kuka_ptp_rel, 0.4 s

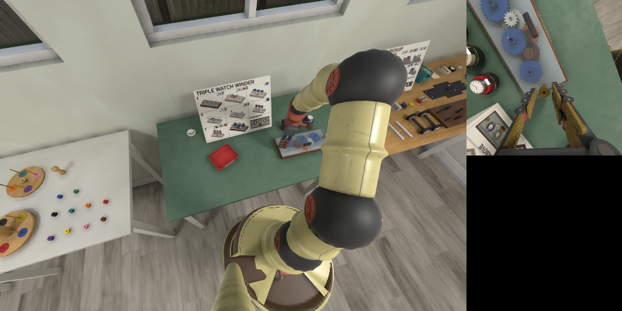R joints 15 11 38 96 0 34 -89, 528 -135 83, 0 0 -100, -96 27 0, 36. Torso joints 254. Base. Camera 41 184 886, 47 -4 -88, -9 -100 0

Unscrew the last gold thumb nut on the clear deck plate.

PTP_REL {A1 0.09, A2 -0.11, A3 0.07, A4 0.10, A5 0.25, A6 -0.13, A7 45.24}
